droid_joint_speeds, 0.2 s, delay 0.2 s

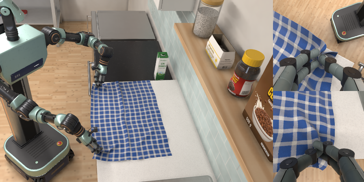R joints 50 -12 62 6 -75 46, 767 -69 952, 57 29 -77, 69 -67 26, 0, tips 0 0 144, 12 -2 145, -12 7 148. L joints 5 63 119 91 -93 10, 408 311 953, 3 -44 -90, -93 31 -18, 0, tips 0 9 147, 12 -6 148, -12 -5 148. Torso joints 672. Camera 1348 -702 2194, -38 62 -68, 80 59 9

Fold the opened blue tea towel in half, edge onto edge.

[0.00, 0.00, 0.00, 0.00, -0.01, 0.00, 1.00, 0.000, 0.000, 0.000, 0.000, 0.000, 0.000, 0.000, 0.000, 0.000, 0.00, 0.01, 0.00, 0.00, 0.01, 0.00, 1.00, 0.000, -0.007, -0.005, 0.000, 0.005, 0.000, 0.000, 0.006, -0.001, 0.000]
